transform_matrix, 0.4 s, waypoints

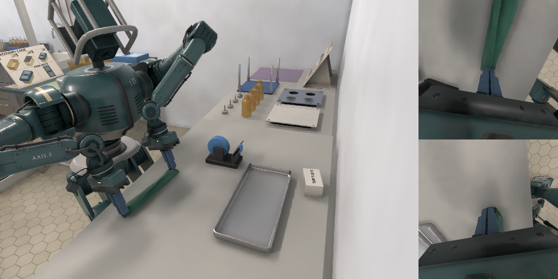R 355 -207 911, 29 6 -95, -94 -17 -30, 2. L 303 35 909, 29 5 -96, -94 -17 -29, 2. Base. Camera 933 -485 1440, -57 67 -48, 77 63 -5
right matrix: 0.178 -0.939 0.293 0.355 -0.984 -0.169 0.055 -0.207 -0.002 -0.298 -0.955 0.911; gripper: 0.002
left matrix: 0.178 -0.941 0.286 0.303 -0.984 -0.172 0.048 0.035 0.004 -0.290 -0.957 0.909; gripper: 0.002
base: 0.000 0.000 0.000

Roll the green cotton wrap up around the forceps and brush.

right matrix: 0.178 -0.939 0.293 0.355 -0.984 -0.169 0.055 -0.207 -0.002 -0.299 -0.954 0.909; gripper: 0.017
left matrix: 0.178 -0.941 0.287 0.304 -0.984 -0.171 0.048 0.035 0.004 -0.291 -0.957 0.908; gripper: 0.004
